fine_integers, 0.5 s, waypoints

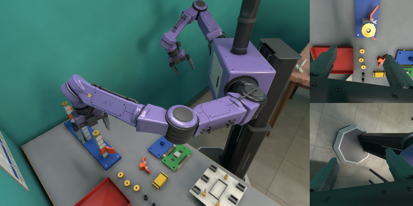R 255 -223 191, -49 -1 -87, -86 16 48, 94. L 635 310 227, 0 0 -100, -77 -64 0, 94. Base. Camera 344 759 758, 8 -76 -64, -100 -6 -6
25514,-22277,19110,17592,-20639,-4473,9400,63494,30959,22684,28440,-13331,-63,9400,0,0,0

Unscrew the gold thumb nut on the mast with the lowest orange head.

25549,-22184,19160,17599,-20643,-4457,9400,63295,31106,22783,28445,-13332,-22,9400,1124,-19,-344
